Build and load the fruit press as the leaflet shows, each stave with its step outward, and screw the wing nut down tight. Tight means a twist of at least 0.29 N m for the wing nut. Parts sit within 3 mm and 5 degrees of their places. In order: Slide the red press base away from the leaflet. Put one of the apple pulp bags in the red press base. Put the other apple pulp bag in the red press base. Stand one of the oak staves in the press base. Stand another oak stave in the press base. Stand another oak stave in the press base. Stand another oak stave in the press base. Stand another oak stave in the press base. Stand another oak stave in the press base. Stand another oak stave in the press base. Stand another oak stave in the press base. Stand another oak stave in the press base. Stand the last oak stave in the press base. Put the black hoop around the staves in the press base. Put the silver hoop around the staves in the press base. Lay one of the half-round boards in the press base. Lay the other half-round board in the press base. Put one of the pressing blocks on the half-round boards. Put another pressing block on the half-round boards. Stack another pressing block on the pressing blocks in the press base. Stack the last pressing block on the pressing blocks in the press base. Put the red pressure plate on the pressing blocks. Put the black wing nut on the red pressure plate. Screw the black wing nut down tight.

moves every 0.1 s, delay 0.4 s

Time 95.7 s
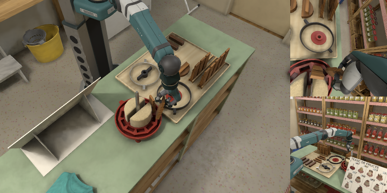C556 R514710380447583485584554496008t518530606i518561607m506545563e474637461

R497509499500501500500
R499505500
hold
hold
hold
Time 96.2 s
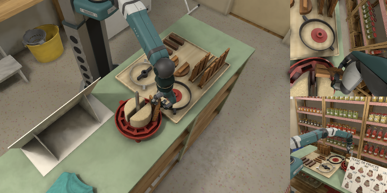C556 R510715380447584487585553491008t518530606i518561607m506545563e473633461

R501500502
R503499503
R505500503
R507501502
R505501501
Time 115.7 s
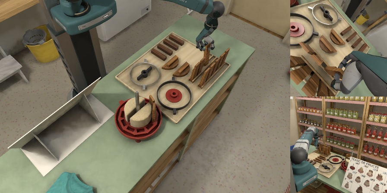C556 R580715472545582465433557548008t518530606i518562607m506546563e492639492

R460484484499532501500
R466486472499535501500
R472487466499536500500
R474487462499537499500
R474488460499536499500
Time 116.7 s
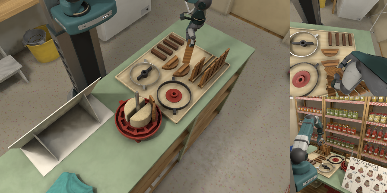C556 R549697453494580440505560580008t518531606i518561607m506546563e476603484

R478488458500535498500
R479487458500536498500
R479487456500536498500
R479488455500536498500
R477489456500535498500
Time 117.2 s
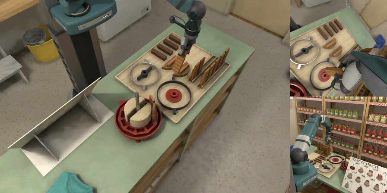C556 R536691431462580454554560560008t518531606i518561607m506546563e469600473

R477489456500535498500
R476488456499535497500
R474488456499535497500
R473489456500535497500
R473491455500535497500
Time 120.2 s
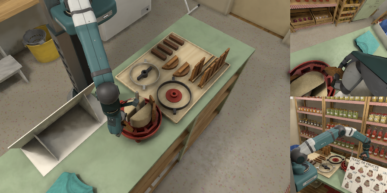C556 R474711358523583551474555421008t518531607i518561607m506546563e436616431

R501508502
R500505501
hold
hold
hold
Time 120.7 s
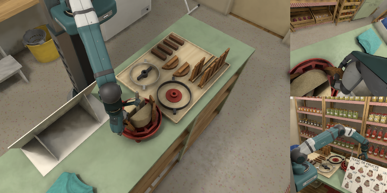C556 R475715361524583551473556421008t518531607i518561607m506546563e437616432

R501502500
R502503500
hold
R501501501
R500501501
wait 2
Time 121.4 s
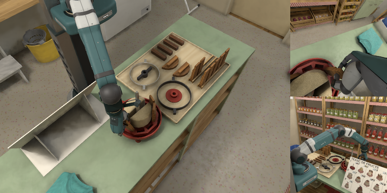C556 R475716361524583551473556421008t518531607i518561607m506546563e437617432

R498500501
R495499501
R494500499
R495501497
R497502497
R499502498t500506497i500498499
R501504500
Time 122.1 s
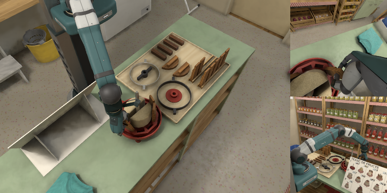C556 R474716361524583550473556421008t518531607i518561607m506546563e437616432

R503506502501500500500
R506506504502500501500i500498500
R509504504504501501500
R510504504505502502500
R509505504505502502500
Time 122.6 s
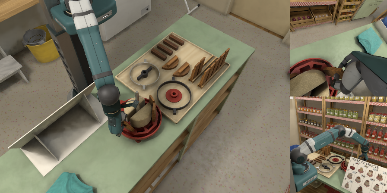C556 R473717360524583550473555421008t518531607i518560607m506546563e437617431

R509506504504501502500
R509507506503500501500
R508507508
R505506508500500500500
R503508507499500499500
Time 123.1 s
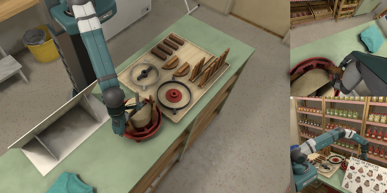C556 R477718361523580555470560426008t519531606i518563608m506545563e439622430

R503508506498500499500
hold
hold
R502503503
hold
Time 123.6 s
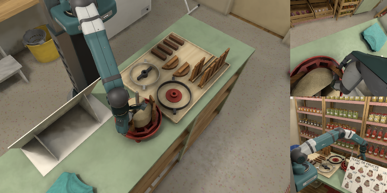C556 R480721364523580555470560425011t518529608i518564608m506545563e441621431

R500500500500500500500
hold
hold
hold
R500500500500500500500
hold
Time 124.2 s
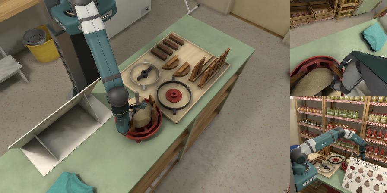C556 R480722364524581553470559425011t519529607i518564608m506545563e440621431

hold
hold
Rt499507496
Rt499503498i500497499
Rt500499500i500501500
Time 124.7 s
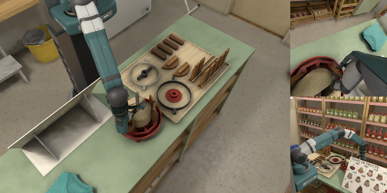C556 R480722364524581553470558425012t518529608i518564608m506545563e440621431

Rt500498500i500502500
Rt500498500i500503500
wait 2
R501495501501499500500
R503488503
R503478501501498500500m500499503
R501468498500497500500t499500499m500499506
R505463496501491500500t499501499m500500506
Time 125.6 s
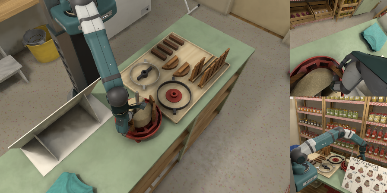C556 R480721364524581554470559425015t518527608i518567608m506545563e440621431

R515462496501482501500m500500506
R526470501502473501500m500499505
R534480509502467501500m500499504
R537490516502465501500
R537495520502464501500
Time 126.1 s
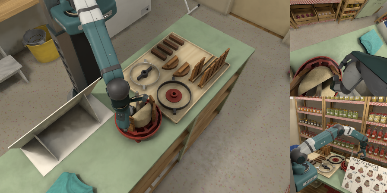C556 R483705363516581557480559422014t518527607i518567608m506545570e441617433

R534498523502464501500m500500501
R530499524502465500500t500499500
R527498525502465500500
R525499526501465500500i500501500
R525499528501465500500
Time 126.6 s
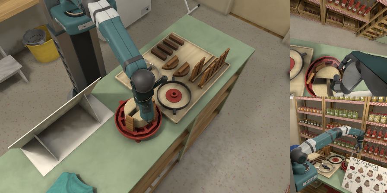C556 R499699371478579558528562427013t518527607i518567608m506544574e452626435

R526498529501465500500t500499500
R526498529502465500500i500501500
R526499529502464500500t500499500
R525500530502465500500t499498500i499501500
R524499531501465499500
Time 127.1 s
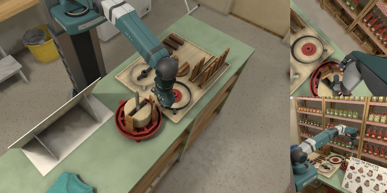C556 R512699384448578535566563458015t517526607i518568608m506544574e461626442

R523499531501465499500i500502500
R523498531502465500500t500499500i500501500
R523499531502465500500t500498500i500502500
R524499531502465500500t500499500
R523499531502465500500t500498500
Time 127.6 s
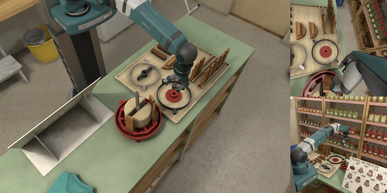C556 R524698399437578499577563507017t517524607i517569608m506544574e469623451

R522499530502464500500i500501500
R522499530502464499500t500498500i500501500
R521500530502465499500
R521501530502465500500t500498500i500502500
R521501530502465500500t500499500
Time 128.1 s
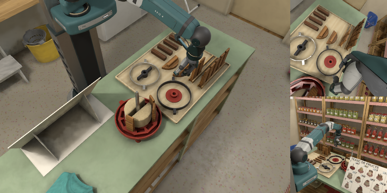C556 R537698413449578464557562554021t517522606i517571608m506544574e476621461

R521500530502465500500
R520500530503465500500
R521500529503465500500
R522500529503465500500
R522500530503465500500
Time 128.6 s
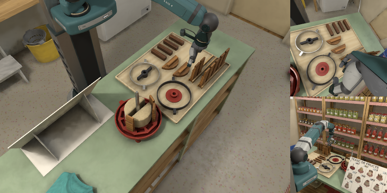C556 R549698428480581444514559580023t517520607i517574608m506544574e480620470

R522502530503464500500
R523507528503464499500
R524512526503465499500
R519521520503472500500
R512529514502481500500
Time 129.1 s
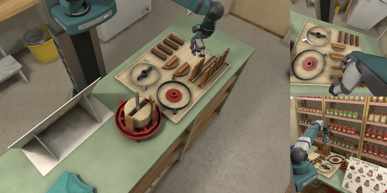C556 R562698444516584447463554575023t517520606i517574608m506544574e484622479

R506531507501490499500
R502526502500496499500
R500516500
R500507499500500500500
hold
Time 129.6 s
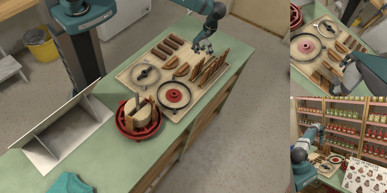C556 R571710454536585462435552555023t517520606i517574608m506544574e489632483

hold
hold
hold
R501507501
R502516502
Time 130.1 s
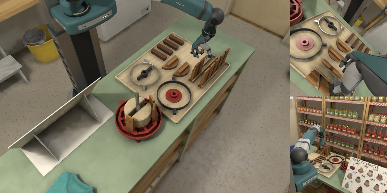C556 R571714454537585462434552554023t517520606i517574608m506544574e489635483

R501524502500499500500
R500525501t500504500i500495500
R501520500t500502499i500497499m500500499
R501512500t500504500i500497500m499500500
R501506500t500501500i500499500m500500499
Rt500501500m500500501
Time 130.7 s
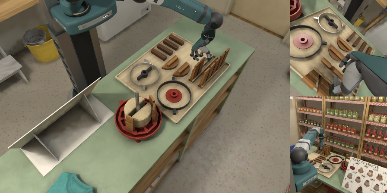C556 R571722454537585463434552554022t517521607i517573608m506544574e490641483

Ri500498499m501500500
Rt500503500i500497500m500500501
Rt500501500i500498500m500500499
Rt500502500m499500500
Ri500498500
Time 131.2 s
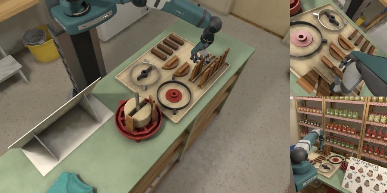C556 R572726454537585463434552554017t517524606i517569607m506543574e490645483

Rt501503500i501496500m500500501
Rt501504500i501495500
Ri501495500
Rt500499500i500499500
Rt500501499i500498499m500500498
Rt500504498i500496498m500500497
Rm500500497
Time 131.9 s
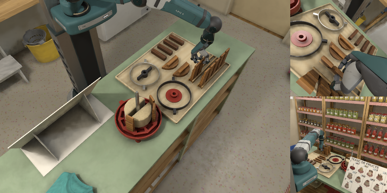C556 R572726454537585463434552554011t518528607i518564608m506543574e490644483

Rt500505498i501494498m500500497
R500500499m500500497
Rm500500497
Rm500500497
R501500501
R505499506500499499500m500500497
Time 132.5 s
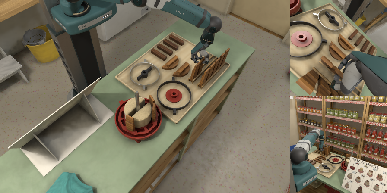C556 R572726454537585463434552554010t517529606i518564608m506544570e490645483

R509498511499498498500
R512498514499497497500m500500497
R512498515499497497500
R507497513500496498500
R500495509500496500500m500501499
